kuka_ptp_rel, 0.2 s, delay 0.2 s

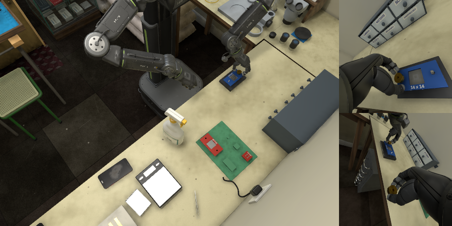R joints 35 79 -67 128 55 -35 11, 379 -232 909, 0 0 -100, 71 71 0, 18, tips 14 23 105, 19 55 105, 5 53 105, -9 36 47, -18 35 43. L joints 87 14 -125 103 44 -78 132, 480 49 870, 0 0 -100, -91 -41 0, 36, tips 12 -15 104, 20 -64 105, 6 -63 106, -9 -34 55, -18 -32 50. Torso joints 792. Base. Camera 783 -713 1903, -32 29 -90, 67 75 0

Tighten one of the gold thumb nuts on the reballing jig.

R: PTP_REL {A1 -0.02, A2 -0.04, A3 0.00, A4 0.01, A5 -0.09, A6 -0.03, A7 0.07}
R: GRIP(3.5)
L: PTP_REL {A1 0.58, A2 -0.06, A3 -0.67, A4 0.31, A5 -0.21, A6 0.88, A7 -0.24}
L: GRIP(21.0)
L: SET_thumb({thumb_x 0.1, thumb_y -2.2, thumb_z 0.0})
L: SET_index({index_x 0.0, index_y 4.1, index_z 0.0})
L: SET_middle({middle_x 0.0, middle_y 4.9, middle_z 0.0})
